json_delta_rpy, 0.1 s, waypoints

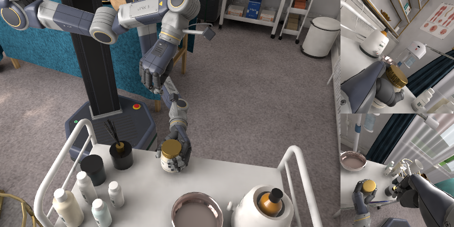R 523 128 840, 0 0 -100, 48 -88 0, 0, tips 13 64 114, 22 50 123, 3 48 124, -12 51 122, -28 53 109. L 630 100 660, 47 -87 -10, -88 -46 -16, 32, tips 16 -23 122, 20 -70 123, 6 -72 124, -12 -75 121, -27 -85 109. Camera 1054 -61 1287, -67 28 -69, 37 93 1

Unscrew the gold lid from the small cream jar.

{"right": {"position": {"x": -0.1, "y": 0.2, "z": 0.1}, "thumb": {"thumb_x": 7.6, "thumb_y": 20.9, "thumb_z": -17.4}, "index": {"index_x": -2.8, "index_y": -22.1, "index_z": -12.3}, "middle": {"middle_x": 2.1, "middle_y": -10.6, "middle_z": -6.3}, "ring": {"ring_x": -0.5, "ring_y": 2.0, "ring_z": 0.5}, "little": {"little_x": 0.1, "little_y": 0.8, "little_z": 0.0}}, "left": {"position": {"x": -0.4, "y": 0.4, "z": -2.8}, "rotation": {"roll": 0.1, "pitch": 0.1, "yaw": 0.0}, "grip": 0.18, "thumb": {"thumb_x": 2.7, "thumb_y": -41.1, "thumb_z": -16.0}, "index": {"index_x": -0.2, "index_y": 20.5, "index_z": -5.2}, "middle": {"middle_x": -0.9, "middle_y": 5.3, "middle_z": -1.4}, "ring": {"ring_x": 0.5, "ring_y": 6.9, "ring_z": -1.8}, "little": {"little_x": 0.9, "little_y": 5.6, "little_z": 1.0}}}
